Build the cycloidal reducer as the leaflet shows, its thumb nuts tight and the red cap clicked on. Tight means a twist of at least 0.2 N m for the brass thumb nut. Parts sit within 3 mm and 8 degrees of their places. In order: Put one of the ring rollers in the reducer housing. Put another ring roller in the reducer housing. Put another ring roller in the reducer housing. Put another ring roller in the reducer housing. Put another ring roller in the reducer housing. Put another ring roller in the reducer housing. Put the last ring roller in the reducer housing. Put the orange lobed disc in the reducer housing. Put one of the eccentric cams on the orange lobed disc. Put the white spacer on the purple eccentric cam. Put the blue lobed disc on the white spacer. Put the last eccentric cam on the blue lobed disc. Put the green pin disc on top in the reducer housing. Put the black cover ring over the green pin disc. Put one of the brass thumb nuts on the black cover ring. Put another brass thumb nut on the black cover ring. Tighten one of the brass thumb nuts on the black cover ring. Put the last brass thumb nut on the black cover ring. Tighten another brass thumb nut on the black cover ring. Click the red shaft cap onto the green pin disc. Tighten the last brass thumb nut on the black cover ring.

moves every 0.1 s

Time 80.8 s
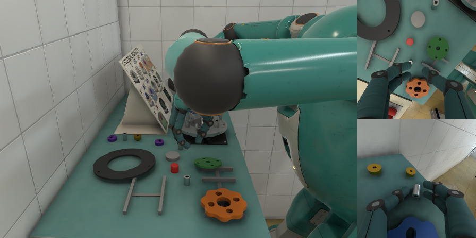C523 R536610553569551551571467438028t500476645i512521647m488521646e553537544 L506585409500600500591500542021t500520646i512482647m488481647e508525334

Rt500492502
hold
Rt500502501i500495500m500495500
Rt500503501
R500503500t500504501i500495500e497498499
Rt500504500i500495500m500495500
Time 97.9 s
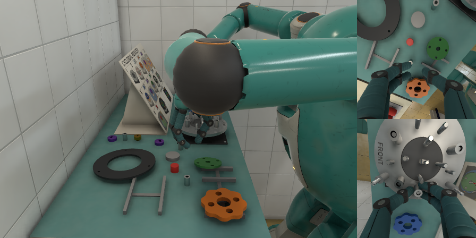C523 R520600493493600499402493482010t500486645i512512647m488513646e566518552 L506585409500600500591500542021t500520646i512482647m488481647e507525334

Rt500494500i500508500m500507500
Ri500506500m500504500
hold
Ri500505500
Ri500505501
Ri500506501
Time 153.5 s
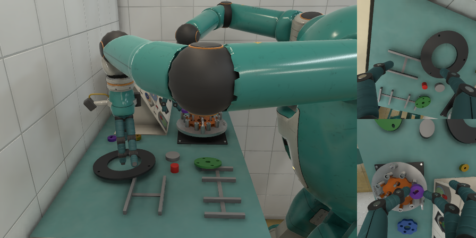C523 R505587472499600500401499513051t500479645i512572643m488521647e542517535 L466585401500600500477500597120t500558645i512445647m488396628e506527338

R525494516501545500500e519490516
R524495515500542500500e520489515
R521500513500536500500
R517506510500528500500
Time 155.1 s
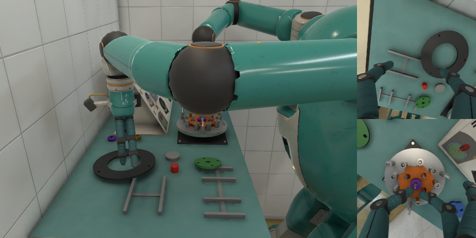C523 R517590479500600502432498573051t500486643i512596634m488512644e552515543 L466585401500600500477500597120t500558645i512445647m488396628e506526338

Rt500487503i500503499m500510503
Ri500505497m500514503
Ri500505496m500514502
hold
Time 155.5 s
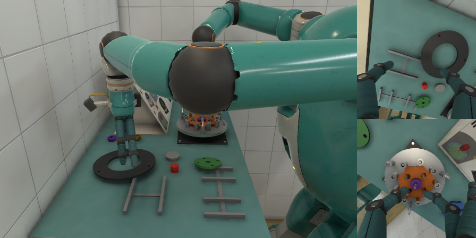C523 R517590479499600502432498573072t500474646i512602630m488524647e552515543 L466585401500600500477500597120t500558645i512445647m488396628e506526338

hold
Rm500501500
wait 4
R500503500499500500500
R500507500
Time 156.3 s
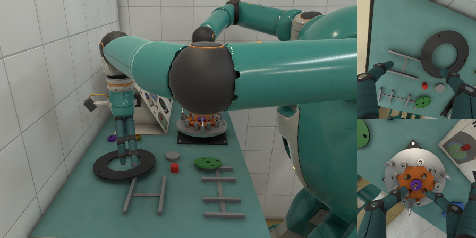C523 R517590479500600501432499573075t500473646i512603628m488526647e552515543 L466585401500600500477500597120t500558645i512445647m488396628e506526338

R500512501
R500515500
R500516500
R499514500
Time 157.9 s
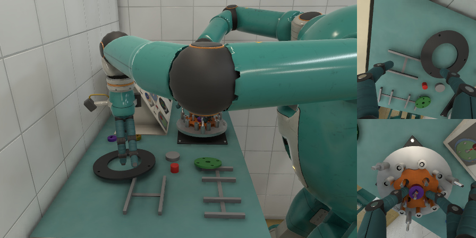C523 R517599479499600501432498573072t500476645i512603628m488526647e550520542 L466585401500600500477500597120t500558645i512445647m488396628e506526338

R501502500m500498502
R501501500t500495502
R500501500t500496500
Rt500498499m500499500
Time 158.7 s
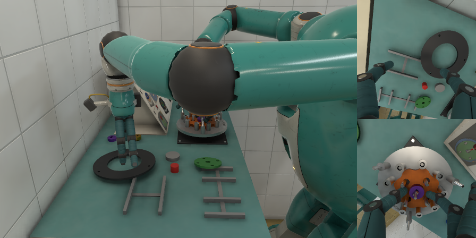C523 R517599479500600501432499573076t500473645i512603628m488528645e550520543 L466585401500600500477500597120t500558645i512445647m488396628e506526338

R500498501t500500501m500500501
R500490504
R499484507m500498501
R499493510
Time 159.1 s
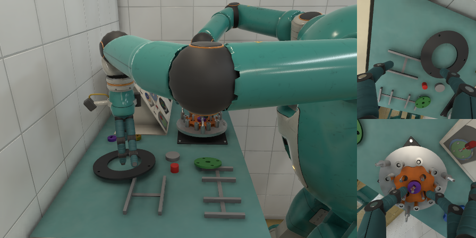C523 R516594481499600500432499573076t500473645i512604628m488527646e552518544 L466585401500600500477500597120t500558645i512445647m488396628e506526338

R499506511500500499500
R500509508m500499500
R500505503
R500503501t500503499
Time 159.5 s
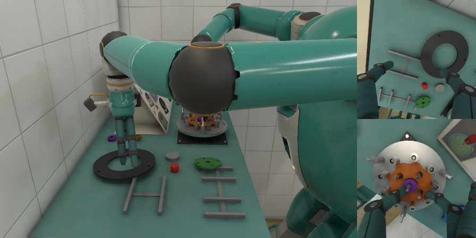C523 R517597483500600500432500573076t500472646i512604628m488526646e554519545 L466585401500600500477500597120t500558645i512445647m488396628e506526338

Rt500507497
R500504501t500509496
Rt500511496
R499504502t500512495
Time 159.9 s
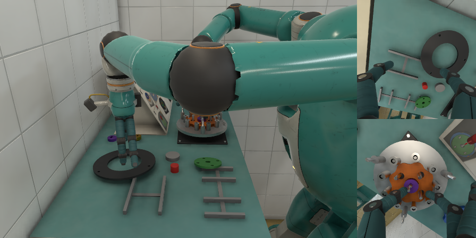C523 R517597483501600500432501573073t500474643i512604628m488526646e554519545 L466585400500600500477500597120t500558645i512445647m488396628e506526338

Rt500513496
R498504503t500513497
R498504504t500512499
Rt500511501
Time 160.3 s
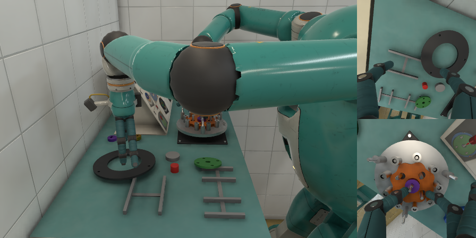C523 R517597482501600499432501573071t500477644i512604628m488526646e554519545 L466585400500600500477500597120t500558645i512445647m488396628e506526338

Rt500509502
R497501505t500506502
R497498504t500503501e500495500
R498495504t500501499e500493499
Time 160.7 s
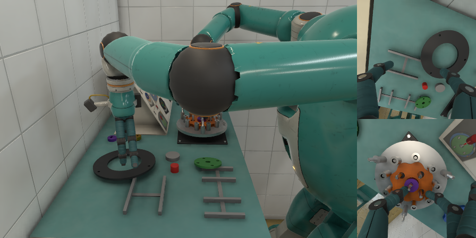C523 R517596483501600499432501573073t500475648i512604628m488526646e554518545 L466585401500600500477500597120t500558645i512445647m488396628e506527338

R498491503t500500496
R499491501t500494496
R499495499t500490496
Rt500493497
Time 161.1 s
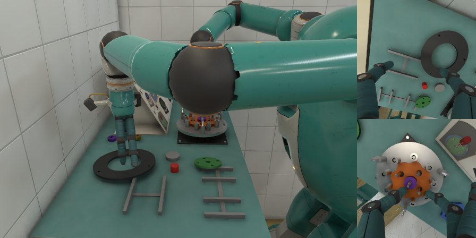C523 R517593483500600500432500573078t500470643i512604628m488526646e555516545 L466585401500600500477500597120t500558645i512445647m488396628e506526338

Rt500499501
Rt500503503
Rt500504503
hold
hold
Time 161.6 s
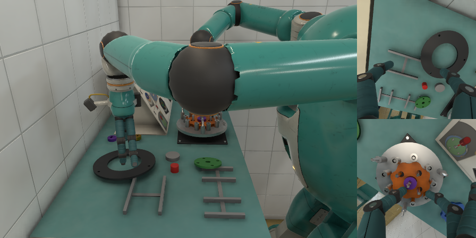C523 R516593483500600500432500573076t500472645i512604628m488526646e555516545 L466585401500600500477500597120t500558645i512445647m488396628e506526338

R503496497500493500500
R507493495500486500500
R510495493500480500500
R513499491500476500500
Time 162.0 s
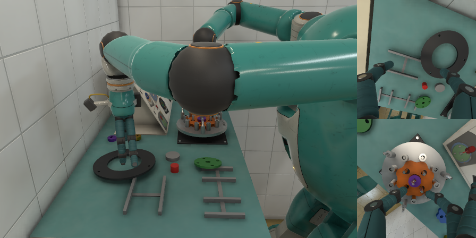C523 R519591481500600500420500559076t500472645i512604628m488526646e555516545 L466585401500600500477500597120t500558645i512445647m488396628e506526338

R514501490500475500500
R512503491500477500500
R507510495500485500500
R503515499500494499500
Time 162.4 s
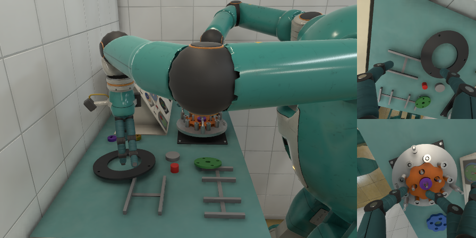C523 R524593478500600501405499531076t500472645i512604628m488526646e553517544 L466585401500600500477500597120t500558645i512445647m488396628e506526338

R501512500
R500506500500500500500
R500503500
hold
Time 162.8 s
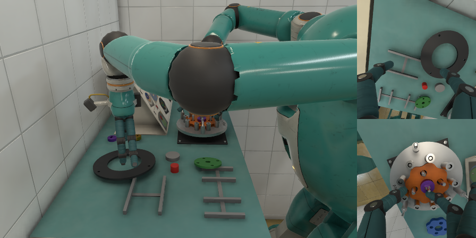C523 R524597478500600501404500530076t500472645i512604628m488526646e553519544 L466585401500600500477500597120t500558645i512445647m488396628e506526338

R501502500
Rm500500501
R500502500
R500503500
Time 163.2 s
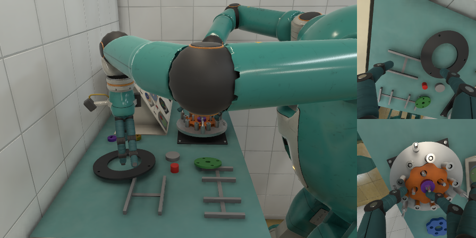C523 R524597478500600501404499530076t500472645i512604628m488526646e553519544 L466585401500600500477500597120t500558645i512445647m488396628e506527338

Rm500500502
R501504500
Rm500501502
R501503500m500502502
R501500500m500503502
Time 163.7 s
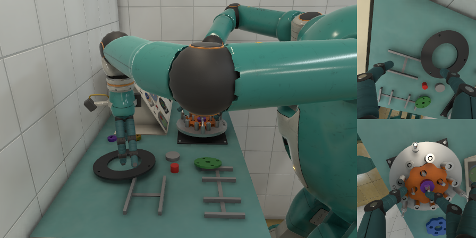C523 R524597478499600501405499530075t500472645i512604628m488526647e553519544 L466585401500600500477500597120t500558645i512445647m488396628e506527338

R501496500
R500492500m500503500e502492501
R500490500m500501499
R500492500m500499498
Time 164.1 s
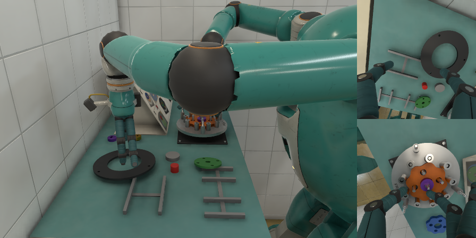C523 R524594478500600501404500530077t500472645i512604628m488528648e553517544 L466585401500600500477500597120t500558645i512445647m488396628e506526338

Rm500498499
R499499501
hold
hold
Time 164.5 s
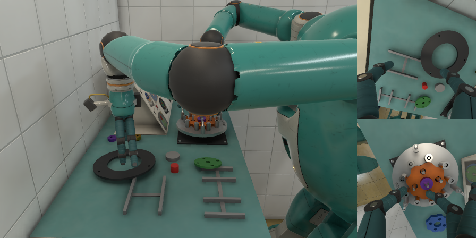C523 R524593478500600501404500530076t500472645i512604628m488526647e554516544 L466585401500600500477500597120t500558645i512445647m488396628e506526338

hold
R492496502500496500500
R483493504500491500500
R478498506500489500500
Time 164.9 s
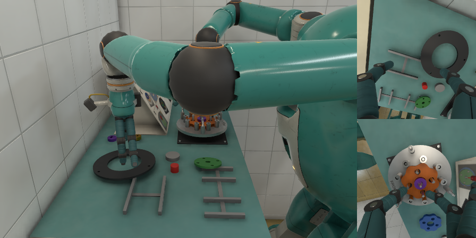C523 R519591479500600501402500521076t500472645i512604628m488526647e553516544 L466585401500600500477500597120t500558645i512445647m488396628e506526338

R478505507500489500500
R486513505500492500500
R495517501
R500512500
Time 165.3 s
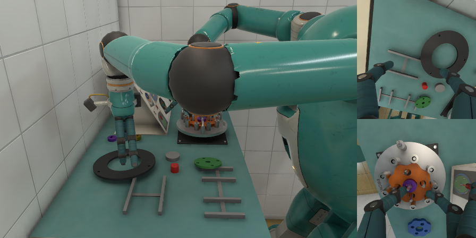C523 R514596481500600501401500512076t500472645i512604628m488526647e551519543 L466585401500600500477500597120t500558645i512445647m488396628e506527338

R500505500
R500504500t500503499
Rt500506499
R500505501t500508498
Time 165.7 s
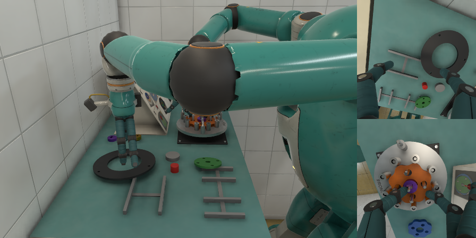C523 R515597481501600500401501512074t500474644i512604628m488526647e551519543 L466585401500600500477500597120t500558645i512445647m488396628e506527338

Rt500509498
Rt500509498
R498505501
Rt500506500
Rt500504501
R496505501t500501502
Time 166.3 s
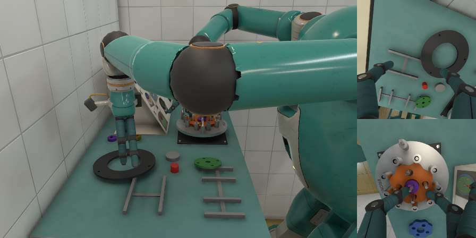C523 R515597481501600500401501512070t500478643i512604628m488526647e551519543 L466585401500600500477500597120t500558645i512445647m488396628e506527338

R496504501t500498503
R497501501t500496503
R497498501t500495503
R498494500t500495501
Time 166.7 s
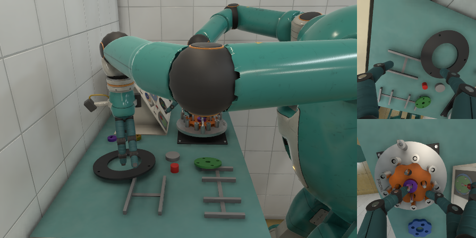C523 R515596481501600500401501512074t500474646i512604628m488526647e551519543 L466585401500600500477500597120t500558645i512445647m488396628e506527338

R499490500t500497499
R500492500t500500498
R500496500
R500499500t500501500
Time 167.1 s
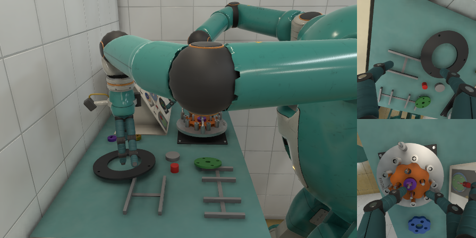C523 R514593481500600501401500512076t500472645i512604628m488526647e552518543 L466585401500600500477500597120t500558645i512445647m488396628e506526338

Rt500501500
hold
hold
R498499503
R497499506
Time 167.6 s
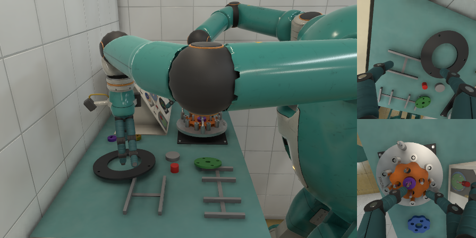C523 R514593482500600501401500512076t500472645i512604628m488526647e552518544 L466585401500600500477500597120t500558645i512445647m488396628e506526338

R498506504
R500514501e498503499
R500512500
hold
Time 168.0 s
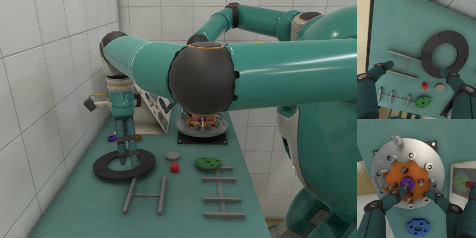C523 R513596482500600501401500512076t500472645i512604628m488526647e552518544 L466585401500600500477500597120t500558645i512445647m488396628e506527338

R500502500t500502500
R500503500t500504499
R500504500t500506498
Rt500508497
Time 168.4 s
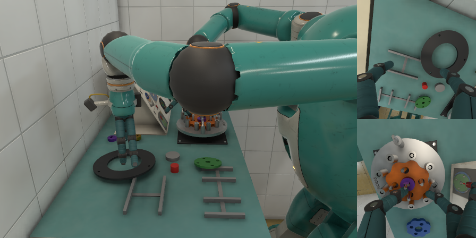C523 R514597482500600500401500512072t500476644i512604628m488526647e552519543 L466585401500600500477500597120t500558645i512445647m488396628e506526338

R499504501t500508497
R499504501t500505499
Rt500500501
R501502500t500493504
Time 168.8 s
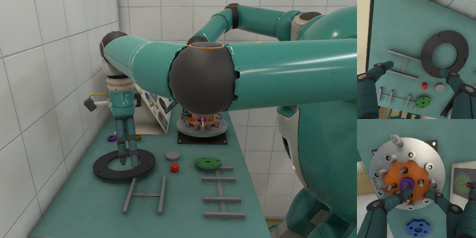C523 R513597483500600500401500512066t500482642i512604628m488526647e552519544 L466585401500600500477500597120t500558645i512445647m488396628e506527338

Rt500487505
Rt500480506
R501499500t500476505
R502496500t500473504
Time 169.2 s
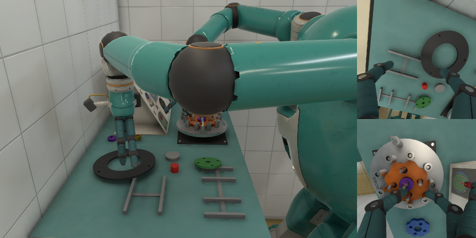C523 R513596483500600500401500512079t500469646i512604628m488526647e552518544 L466585401500600500477500597120t500558645i512445647m488396628e506527338

R502494501t500477502
R502491501t500495500
R501492500t500515498
R499496499t500522497
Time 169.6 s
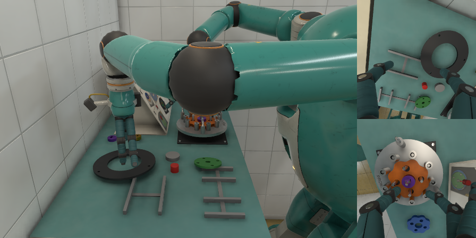C523 R514593483500600501401500512085t500463647i512604628m488526647e553517544 L466585401500600500477500597120t500558645i512445647m488396628e506526338

R499498499
hold
R500500500
hold
hold
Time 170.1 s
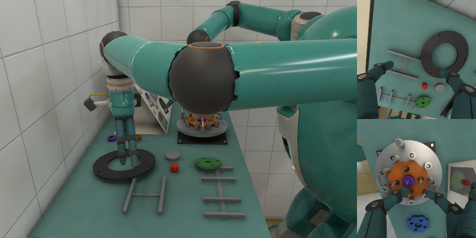C523 R513593483500600501401500512072t500476645i512604628m488526647e553517544 L466585401500600500477500597120t500558645i512445647m488396628e506526338

R503500499
R506501498
R504507499
R501513500
